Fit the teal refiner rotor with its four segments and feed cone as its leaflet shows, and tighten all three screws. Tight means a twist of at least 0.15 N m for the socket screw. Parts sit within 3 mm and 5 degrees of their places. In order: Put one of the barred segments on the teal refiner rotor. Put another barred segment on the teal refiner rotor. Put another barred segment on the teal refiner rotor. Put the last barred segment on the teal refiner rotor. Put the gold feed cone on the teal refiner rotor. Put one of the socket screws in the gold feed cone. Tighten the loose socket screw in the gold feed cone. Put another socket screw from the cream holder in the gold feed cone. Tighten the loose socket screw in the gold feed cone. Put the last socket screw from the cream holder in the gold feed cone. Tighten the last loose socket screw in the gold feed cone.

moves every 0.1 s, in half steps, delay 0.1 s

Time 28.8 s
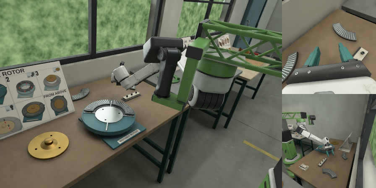C530 R480650557482560578597499523062e568577501

R529498584505460504500
R528498582505462504500
R530500581505462504500
R528502578503464505500
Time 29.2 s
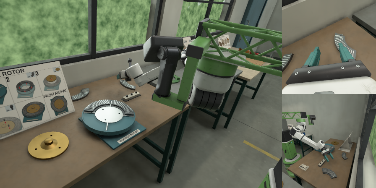C530 R486650574459556572586499550062e581581501

R524512566502470503500
R519526550502476503500
R513536530502484503500
R507540514
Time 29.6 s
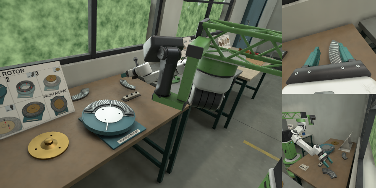C530 R491655587444554563574499567062e584592500

R502530506
R501516502
R500506500
hold
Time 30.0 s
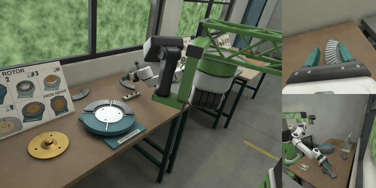C530 R492660588443554562573500568062e584598499

hold
hold
R500506500
R498516501500498500500
R497530499
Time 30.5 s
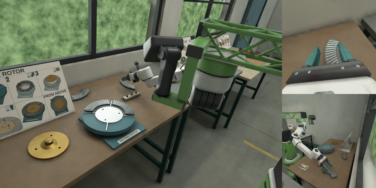C530 R492661588443554562573500568062e583600499

R497540499
R498540501
R498530501
R500518500
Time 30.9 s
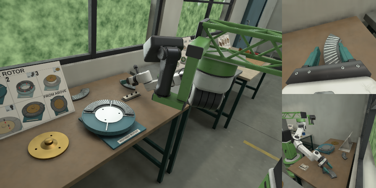C530 R491669589442554561573500569062e581608497

R500510500
R500504500
hold
hold
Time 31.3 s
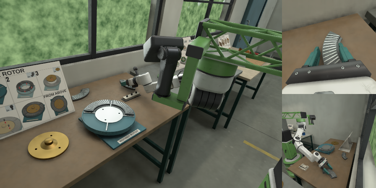C530 R491671589442553562573499569062e581609497

R500500500498500501476
R502502499
hold
hold
R499502498500500500500
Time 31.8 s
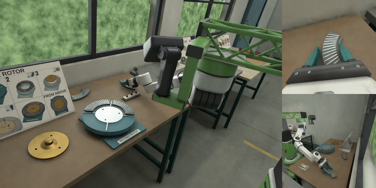C530 R491671589442553561573500569057e581609497

hold
hold
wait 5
R499494498
R499484498
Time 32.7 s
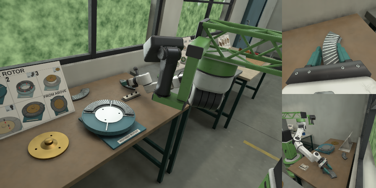C530 R491671589442553562573500569051e581609497

R499458498
R500428500
R502410492
R496412476
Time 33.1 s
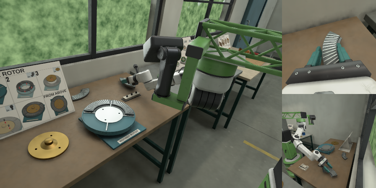C530 R491662588442554561573500569051e584597500

R487432451
R481458428
R475478408501498502500
R474488400
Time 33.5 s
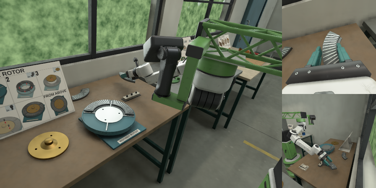C530 R488651576442554561573500569051e589585500

R471492392501496502500
R470494390
R471494392e504504499
R470494393
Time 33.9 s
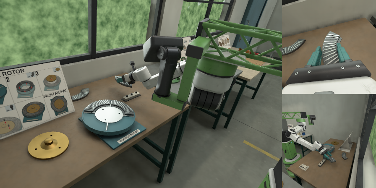C530 R482650553441554560572500570051e591583500

R471494392501498502500
R471492392503496501500
R470494390
R469494391
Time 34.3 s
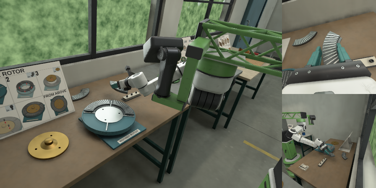C530 R477650530441554560571500570051e587584500

R469494391501498502500
R470494390501496502500
R470494390
R470492390
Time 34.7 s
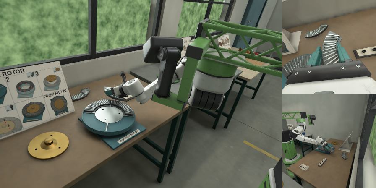C530 R471651507440554559570500571051e577588501

R470494390501498502500
R470494390501496502500
R470494390
R470492390501498502500
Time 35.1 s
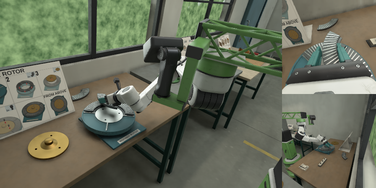C530 R465650483439554558569500572051e560595500

R470494390
R471496392501498502500
R476500406
R482504423501498502500
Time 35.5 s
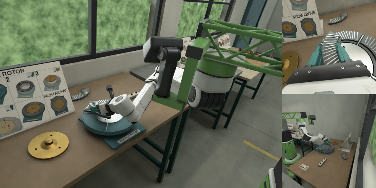C530 R458651460438553558568500573051e540604493

R489510450
R494516473
R498514489
R499508496500498500500
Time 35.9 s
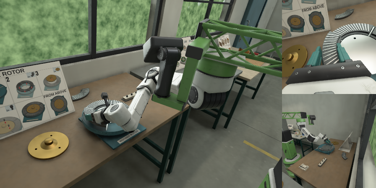C530 R456654451438553558568500573051e534609489

R502500499
hold
hold
hold
hold
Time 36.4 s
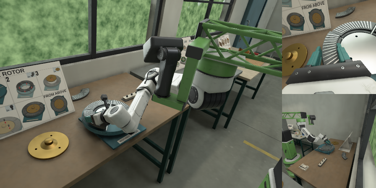C530 R456655451437553557567500574051e534609489

R500498500
R500500500
R500504500
R500506500502500499500
R500506500
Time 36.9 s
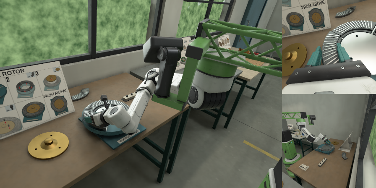C530 R456657451437553557567500574051e534610489

R502504499
R502504499
R502502499
hold
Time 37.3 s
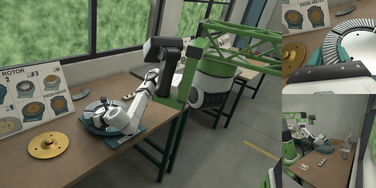C530 R456659451438554557567500574051e534610489

hold
R501502502500500500515
R501502502500500500511
hold
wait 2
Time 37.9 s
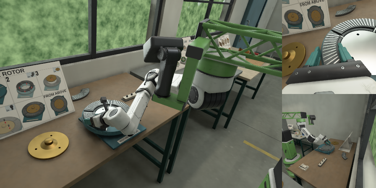C530 R456659451438553557567500574066e534610489

hold
hold
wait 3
R502496499
R502488499
